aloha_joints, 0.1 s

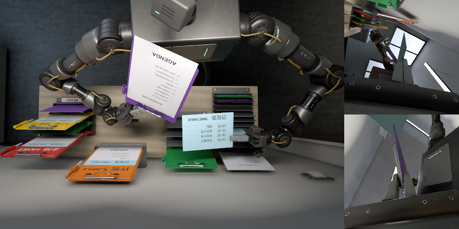R joints 20 61 -61 124 22 59 20, 326 -183 1191, -9 78 62, -73 38 -57, 12. L joints 54 62 -69 108 -3 51 -6, 469 179 1192, -6 -99 16, 23 14 96, 0. Torso joints 831. Base. Camera 391 -56 2106, -4 -1 -100, 6 100 -1
[0.940, 1.074, -1.206, 1.888, -0.059, 0.888, -0.110, 0.00, 0.346, 1.063, -1.067, 2.161, 0.381, 1.027, 0.352, 0.11, 0.831, 0.000, 0.000, 0.000]

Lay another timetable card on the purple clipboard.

[0.965, 0.993, -1.160, 1.984, -0.063, 0.683, 0.330, 0.00, 0.343, 1.062, -1.065, 2.164, 0.387, 1.024, 0.360, 0.00, 0.830, 0.000, 0.000, 0.000]
